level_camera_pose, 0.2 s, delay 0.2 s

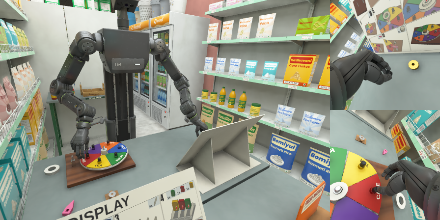R -362 459 679, 1 100 1, 1 1 -100, 29, tips 13 20 105, 20 61 105, 5 61 105, -8 33 55, -18 32 50. L 234 476 905, 1 100 0, -98 1 20, 7, tips 13 -27 104, 20 -47 106, 6 -45 105, -9 -35 48, -18 -35 44. Base. Camera 540, 1 32 95, 100 -3 0
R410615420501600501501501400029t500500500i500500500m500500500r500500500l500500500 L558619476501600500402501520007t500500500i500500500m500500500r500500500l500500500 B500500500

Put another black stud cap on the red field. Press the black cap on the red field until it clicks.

R409614420500600500501500400035t500493502 L529616468500600500417500556000t501492498i499505498m499503499
